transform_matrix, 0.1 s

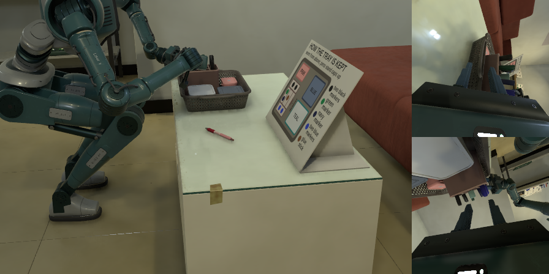R 417 -49 557, 4 95 -31, -99 8 13, 38. L 434 193 477, 81 -51 -30, 0 -51 86, 38. Base. Camera 328 -1795 988, 7 92 -38, 100 -9 -4
right matrix: -0.150 -0.988 0.041 0.417 -0.297 0.084 0.951 -0.049 -0.943 0.131 -0.306 0.557; gripper: 0.038
left matrix: 0.589 -0.001 0.808 0.434 0.693 -0.513 -0.506 0.193 0.415 0.858 -0.302 0.477; gripper: 0.038
base: 0.000 0.000 0.000

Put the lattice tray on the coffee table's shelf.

right matrix: -0.274 -0.953 0.129 0.421 -0.217 0.192 0.957 -0.084 -0.937 0.234 -0.259 0.554
